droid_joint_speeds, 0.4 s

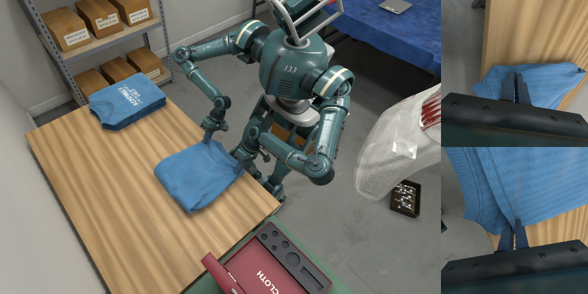R joints 70 42 -105 128 -151 80 8, 393 -130 832, 50 0 -86, 86 -2 50, 6. L joints 75 32 -110 124 -148 82 15, 394 92 830, 51 1 -86, 86 1 51, 4. Torso joints 398. Base. Camera 880 540 1871, -40 -46 -80, -76 65 0

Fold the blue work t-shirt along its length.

[0.01, 0.00, 0.01, 0.01, 0.00, 0.01, 0.00, 0.94, 0.01, 0.01, 0.01, 0.01, 0.00, 0.00, -0.01, 0.94, 0.000, 0.000, 0.000, 0.000]
